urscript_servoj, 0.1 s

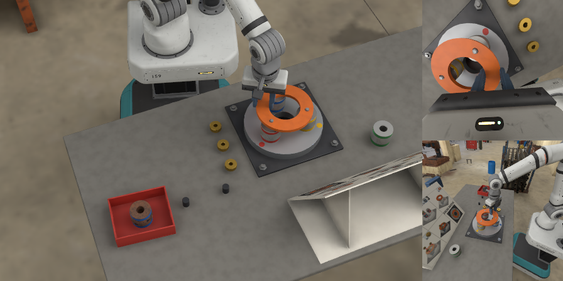R joints -33 14 106 0 60 -134, 460 255 96, 0 0 -100, -24 -97 0, 31. Torso joints 354. Camera 1563 77 1559, -56 2 -83, 7 100 -2
servoj([-0.5678, 0.2497, 1.8501, -0.0022, 1.0422, -2.3303])
rq_move(183)
set_torso([0.354])

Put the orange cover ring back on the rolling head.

servoj([-0.5626, 0.2510, 1.8695, 0.0105, 1.0099, -2.3416])
rq_move(254)
